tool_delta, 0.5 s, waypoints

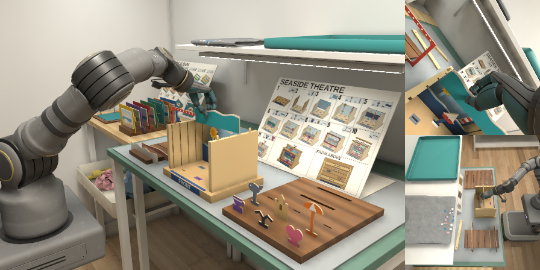R 7 244 1013, 25 97 3, 77 -22 60, 0, tips 13 37 103, 18 48 105, 3 48 106. Base. Camera 445, -1 29 96, 100 2 0

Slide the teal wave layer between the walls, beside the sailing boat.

R507498499500498500500t501511495i499491497m500496498
